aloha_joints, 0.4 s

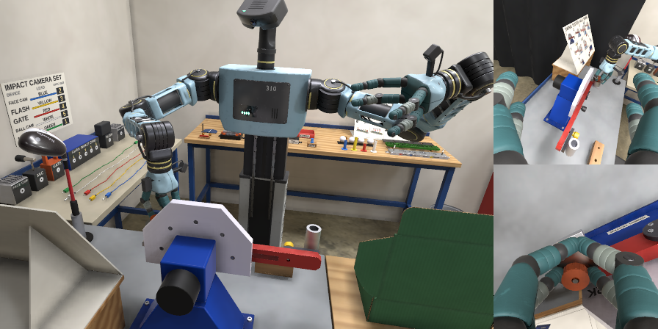R joints 70 33 -68 81 72 -98 -24, 541 -170 1048, 0 0 -100, 37 93 0, 0, tips 19 -3 130, 19 6 131, -19 19 131, -19 -20 130. L joints 65 64 -27 79 129 -81 54, 541 305 1379, 39 -87 -30, -87 -45 19, 112, tips 18 66 131, 19 -66 131, -19 -66 131, -19 66 131. Torso joints 823. Base. Camera 1203 191 1513, -90 -19 -39, -22 97 4
[1.130, 1.120, -0.476, 1.380, 2.248, -1.406, 0.937, 1.00, 0.018, 0.066, 0.131, 0.019, -0.066, 0.131, -0.019, -0.066, 0.131, -0.019, 0.066, 0.131, 1.226, 0.571, -1.195, 1.418, 1.254, -1.704, -0.419, 0.00, 0.019, -0.003, 0.130, 0.019, 0.006, 0.131, -0.019, 0.019, 0.131, -0.019, -0.020, 0.130, 0.823, 0.000, 0.000, 0.000]

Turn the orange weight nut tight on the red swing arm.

[1.128, 1.121, -0.475, 1.382, 2.250, -1.405, 0.937, 1.00, 0.018, 0.066, 0.131, 0.019, -0.066, 0.130, -0.019, -0.067, 0.131, -0.019, 0.066, 0.131, 1.227, 0.570, -1.194, 1.416, 1.252, -1.702, -0.422, 0.41, 0.019, -0.031, 0.131, 0.019, 0.031, 0.131, -0.019, 0.033, 0.131, -0.019, -0.033, 0.131, 0.823, 0.000, 0.000, 0.000]
